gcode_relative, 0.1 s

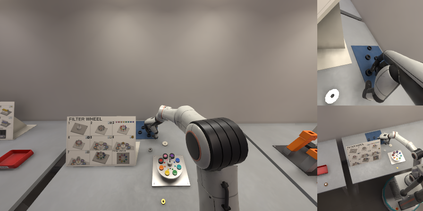R 665 198 29, -2 -2 -100, 78 63 -2, 22, tips 24 36 154, 24 97 157, 9 62 105, -14 57 94, -31 56 84. Base. Camera 33 155 629, 88 -2 -47, -3 -100 0

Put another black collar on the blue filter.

G91 G1 X5.6 Y4.2 Z-2.1 A0.1 B0.0 C0.6 S21.5
